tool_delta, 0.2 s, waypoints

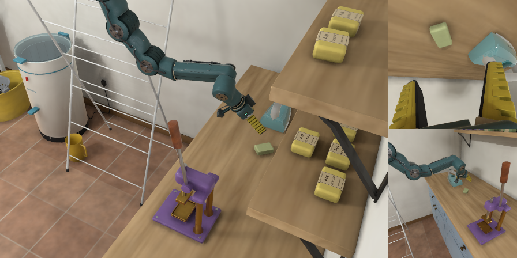R 266 952 1100, 62 77 17, -26 0 97, 92. Camera 1110, 2 67 74, 100 -2 0

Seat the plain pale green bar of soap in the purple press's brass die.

R514500517
